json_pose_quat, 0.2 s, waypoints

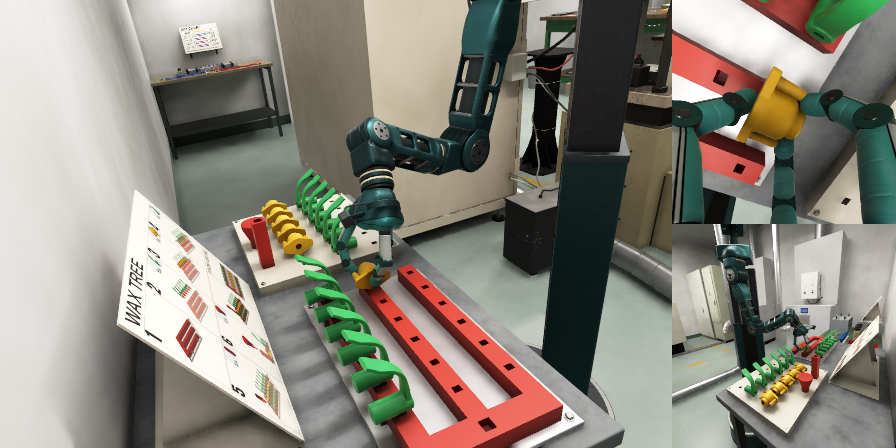R 243 395 916, 16 20 -97, 72 -69 -2, 38, tips 0 -33 152, 21 12 151, -21 12 151. Base. Camera -58 1035 1369, 43 -78 -44, -90 -43 -13
{"arm": {"position": [0.243, 0.395, 0.916], "rotation": [0.063, -0.912, -0.389, -0.116], "gripper": 0.038, "thumb": [0.000, -0.033, 0.152], "index": [0.021, 0.012, 0.151], "middle": [-0.021, 0.012, 0.151]}, "base": [0.000, 0.000, 0.000]}

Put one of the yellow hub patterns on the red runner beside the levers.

{"arm": {"position": [0.241, 0.398, 0.917], "rotation": [0.066, -0.912, -0.388, -0.117], "gripper": 0.066, "thumb": [0.000, -0.042, 0.152], "index": [0.038, 0.021, 0.152], "middle": [-0.037, 0.021, 0.152]}}
